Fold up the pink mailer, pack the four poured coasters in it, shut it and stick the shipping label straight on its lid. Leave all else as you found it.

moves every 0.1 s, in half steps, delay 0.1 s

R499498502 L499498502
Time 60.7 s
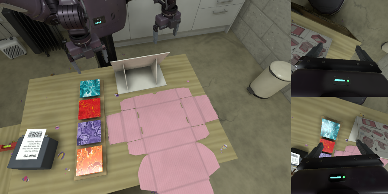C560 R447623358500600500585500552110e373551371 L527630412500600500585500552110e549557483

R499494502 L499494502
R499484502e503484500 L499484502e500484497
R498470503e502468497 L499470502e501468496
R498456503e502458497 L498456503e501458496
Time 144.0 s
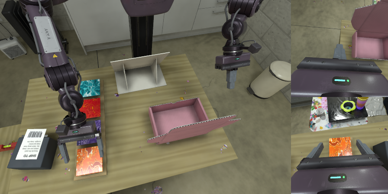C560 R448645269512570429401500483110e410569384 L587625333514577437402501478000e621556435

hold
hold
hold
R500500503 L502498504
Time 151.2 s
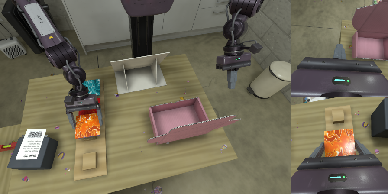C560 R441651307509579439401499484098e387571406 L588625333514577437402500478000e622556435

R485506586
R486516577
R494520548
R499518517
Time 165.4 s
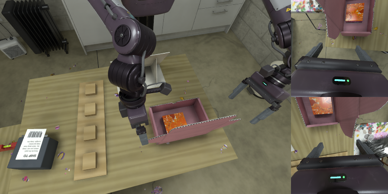C560 R499620289513596477521475406110e457548377 L588624308459585468479525594110e598554411

hold
hold
hold
hold
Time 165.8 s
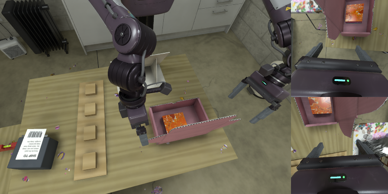C560 R498620290513596476521474406110e457548377 L588623308459586468479526594110e598554412

R498504503 L499502504
R495504506
hold
hold
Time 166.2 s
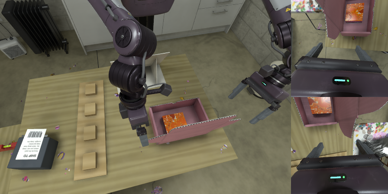C560 R498621290513596476521474406110e456548377 L588624309459586468479525594110e598554412

hold
hold
R513516503 L479514494
R527532501 L460528487
R533538500 L455534483
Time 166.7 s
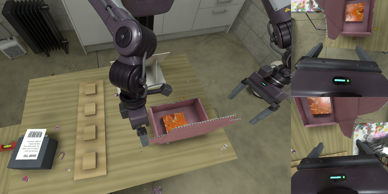C560 R500622290513596476521474406110e458549377 L586625308459585468479525594110e598555411

R530534500500500500460 L459530484498500499460
R518520503498500499460 L473516492498500499460
R504504505498500499460 L492502501500500500460
R495496506500500500460 L498496506
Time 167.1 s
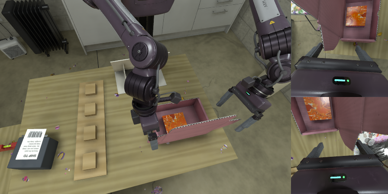C560 R506629288514596476521474406096e464555376 L578631304460586468479526594109e593559407

R495498506500500500460 L498498506500500500460
R496500505500500500460 L499500504500498500460
R496500505500500500460 L499500504500498500460
R498500506500500500460 L498498506500500500460
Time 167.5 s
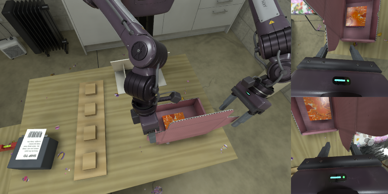C560 R506629288513596476521474406048e464555376 L578631304460586468478525594056e593559407

R498500506500500500460 L498496506500500500460
L499498504500500500465
hold
hold
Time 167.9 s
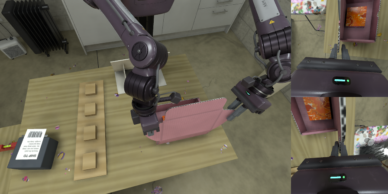C560 R506629289513596477521474406004e465555376 L578631304460586468478525594006e593559407

R498498506498504499500 L498500506497498500500
R496502512499520494500 L496502512496482505500
R494504521500538490500 L491504521497462510500
R498506529502556484500 L487506527496442515500
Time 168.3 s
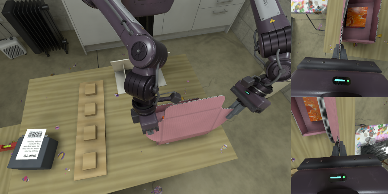C560 R506629290513596475510474404002e460554376 L578632305461584463468526591003e601558412

R502506534503572480500 L483506529495428519500
R507508540504584475500 L474508531495418524500
R513508543503592472500 L470508530491410526500
R520508540502594471500 L463506525489408527500
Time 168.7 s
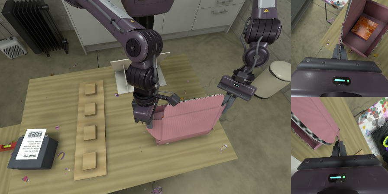C560 R506631296513595470460477411002e450555375 L575633310475578443425522563003e613561422

R523508535502594471500 L461506518489408527500
R527508528500588470500 L461506508488412526500
R527508521497578470500 L465506503486422522500
R518508516491552478500 L476506505483448515500
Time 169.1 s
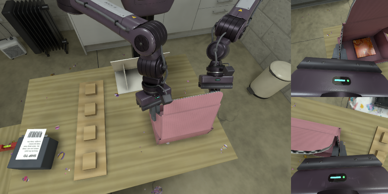C560 R512632303509592461405496468002e447561374 L566635315511569429401504489003e609569416

R508510516485526486500 L486508509481474505500
R499516517476510492500 L493512512474492498500e501510498
R495522519468500493500 L495518514469500491500e506506505
R494524518466494495500 L496520515467506487500
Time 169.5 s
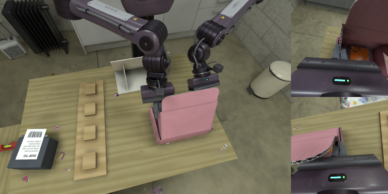C560 R514636306510584446401503485002e438564374 L564638316521556420404496472003e609571416

R493524515468492499500 L497520513470506487500
R493524512470492500500 L497518510474506488500
R494522511476494499514e486508502 L498516509478506489500
R494514508487496500500e496504499 L498508506488504493500
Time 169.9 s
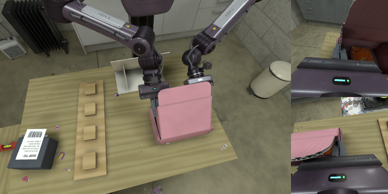C560 R513640309515568428402501480002e432567375 L564643319521535409403499477003e606567414

L498500503
R499502504502500501500
hold
L499498502498500499500
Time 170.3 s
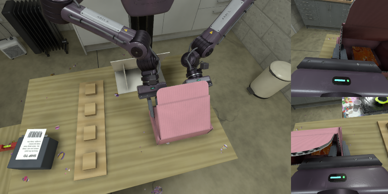C560 R513642310516565426402500479016e431567375 L564643319521532408402500478002e605566414

R497492508
R487464540 L499498502
R477430573501500498500
R476408577515498487500
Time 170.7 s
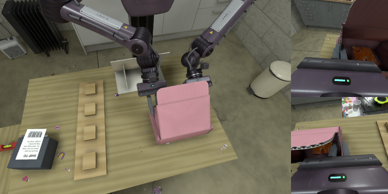C560 R511637316516566426402500478016e427564376 L564643319521532407402500478002e605566414

R485398566529494475484e429464534
R506396545533492470500e447468530
R536404522534492468500e478478516
R571434489537492468500
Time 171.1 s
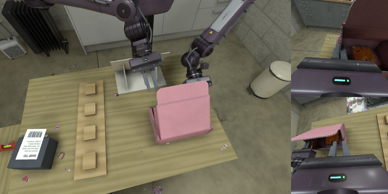C560 R511615328533574441406523476016e415557383 L564643319521532408402500478002e605567414

R601464466535490467500
R615496472533490467500
R608514487530492470500
R565510497517496481500
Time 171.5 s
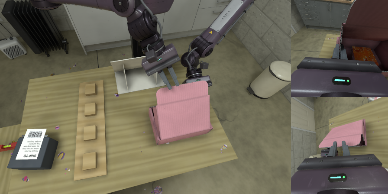C560 R533610322555576465416551480007e428561376 L564643319521531407402500478002e605566414

R520500503
R499498504500500497500
hold
hold
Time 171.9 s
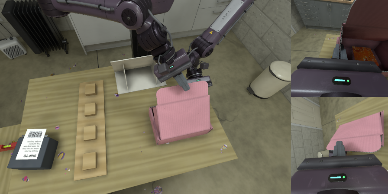C560 R538610322559574469420557482000e429563376 L564643319521531407402500478002e605566414

hold
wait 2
R499496502
L500496503
hold
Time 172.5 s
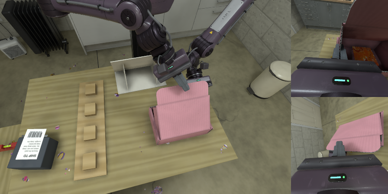C560 R538610322560574469420557482000e429563376 L564643319521532407402500478002e605566414

hold
R498504509
R496510515
R497516518
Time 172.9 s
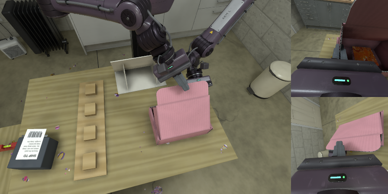C560 R538611323560574469420557482000e429563376 L564643319521532408402500478002e605566414

R498520519
R498530519
R500540520
R503552520
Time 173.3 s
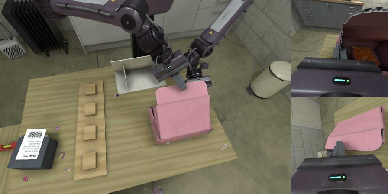C560 R537617326560574469420557482000e426566376 L564643319521531407402501478002e605566413

R507562518e505520496
R510566513
R516564509500500500500
R522554497493506500500
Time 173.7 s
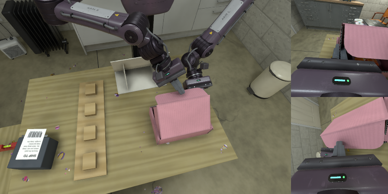C560 R539629328560573468420557482000e427571376 L564643319521531407402500478003e605566413

R529542479487512497500
R530526467482512497500
R526516462482512497500 L499496502
R519504462485510496500
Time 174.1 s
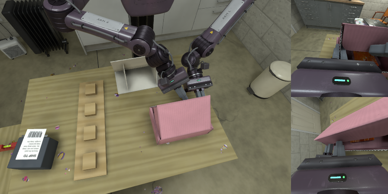C560 R545636322558568455419557483000e433575374 L564643319521532408403500478003e605566414

R509496464490508497500
R503494480494504498500
R499494492
hold
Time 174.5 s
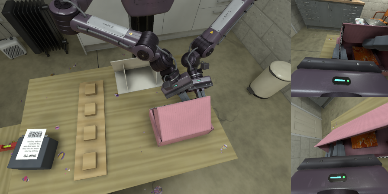C560 R547635317557565450420557482000e435576374 L564643319522532408403501477003e605567414

hold
hold
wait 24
R495496504
R487496527509494502500
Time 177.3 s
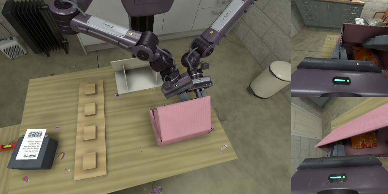C560 R547635317557565450420557482000e435576374 L564643319522532408403501477003e605567414

R477492553518488503500
R467472560522486504500
R457454553524484505500
R453438515519486502500e470464510
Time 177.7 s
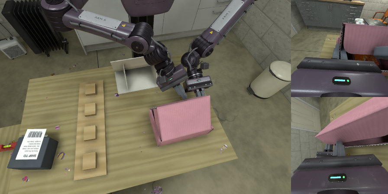C560 R540630328559573466420557483000e428572375 L564643319522532408403501477003e605567414

R456434472514490498500
R468440443512492497500
R479456429510492497500
R490492424510492497500
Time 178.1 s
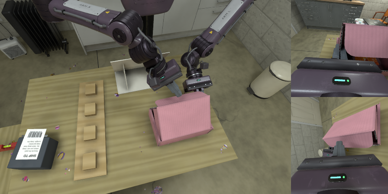C560 R533618317563575478422560483000e427567376 L564643319522531408403501477003e605567414

R499526429510494497500
R507558448510494497500
R514566468508494496500 L499500502499502502514
R510544487
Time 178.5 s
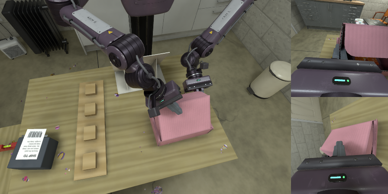C560 R534629305566574487425564483000e439571373 L564643319522531407403501477003e605566413

R501512498501500498500
R498504503 L499498502
hold
hold
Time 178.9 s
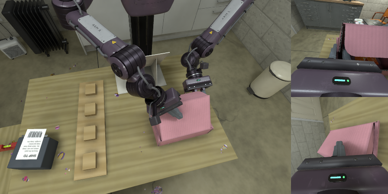C560 R534630304567574488425565484000e440572373 L564643319521531407402500478017e605566413

L498496509
L492486540
L485478572503500502500
L478470581517506521500
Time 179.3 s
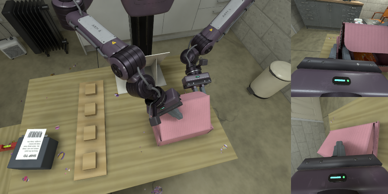C560 R534630304566574488425565484000e440572373 L562641327520532408402500478017e609564417

L471464578532514540484
L462454564539516548500e563516576
L450452545542516547500e528496542
L437464507545516547500e499484502
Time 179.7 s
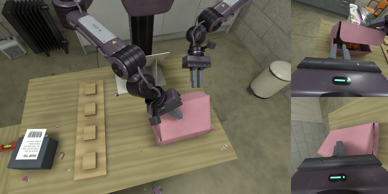C560 R534630304566574487425564484000e440572373 L555633340499556417404476485017e621567431

L429476471544516548500
L426482451544516548500
L432488451540516546500
L457490470524510528500
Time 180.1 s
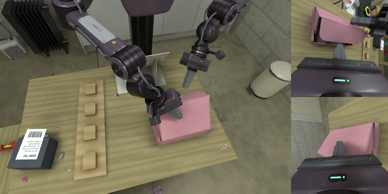C560 R534630304566574488425564484000e440572373 L538628332462574444418445483000e616566424

hold
hold
L499498504500500500500
R501500506 L499502502
